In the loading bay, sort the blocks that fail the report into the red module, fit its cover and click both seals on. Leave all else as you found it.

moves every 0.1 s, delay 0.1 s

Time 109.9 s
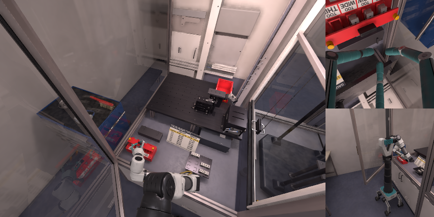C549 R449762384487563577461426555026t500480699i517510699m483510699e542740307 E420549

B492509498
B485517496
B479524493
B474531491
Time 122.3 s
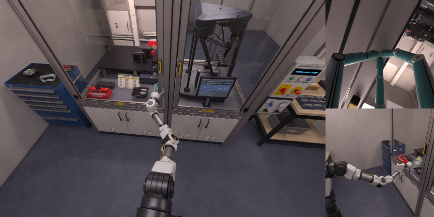C549 R491717515525504597403492525004t500491700i507504700m493505699e509714361 E420549

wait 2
Rm499500501
Ri500501500
hold
R500498494t500494500i505505500m493503501
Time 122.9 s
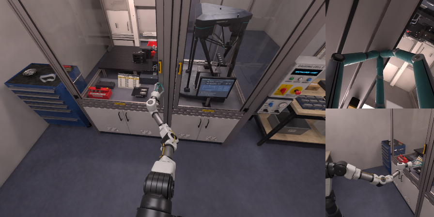C549 R491717517525504597403492525003t500491700i507504699m494504699e508714362 E420549

R498498486t500489500i512508500m486507501
R495498471t500485500i515509500m480511500e512514488
R492497455t500484500i515508500m484509499e519523478
R490496443t500484500i514507500m488507499e523528471
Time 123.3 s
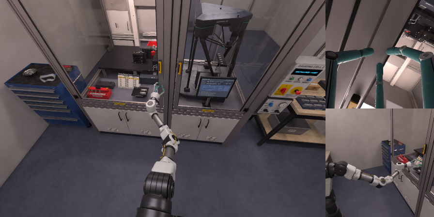C549 R489717510524504597403492525042t500474700i523514699m475514699e512718358 E420549

R490496437t500484500i514507500m489507500e521530468
R491496442t500489500i509505500e517525471
R493497452500501500500
R495497467
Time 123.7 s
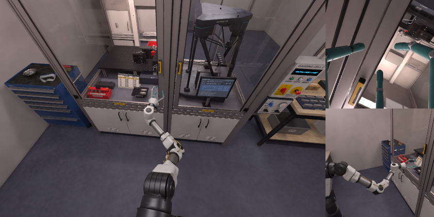C549 R486716492524504597403492524071t500458700i536521699m464521699e519727347 E420549

hold
R499498492
hold
hold
